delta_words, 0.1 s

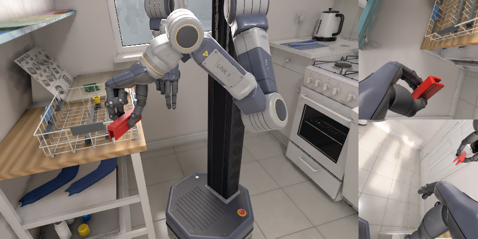R -38 320 708, -1 100 2, -10 2 -99, 96, tips 15 -12 123, 23 105 124, 6 100 125, -10 41 66, -21 39 60. L -141 249 446, -23 93 -28, 92 11 -38, 15, tips 15 -31 124, 24 -60 126, 7 -61 125, -10 -43 56, -22 -41 51. Base. Camera 1328, -3 50 87, 100 6 0

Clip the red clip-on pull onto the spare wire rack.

R right 0t500501500i501499500m500503500r500500500l500500500 L right 0 tipaway 0 close 15t502478492i497512496m499509496r500500500l501500500 B500500500
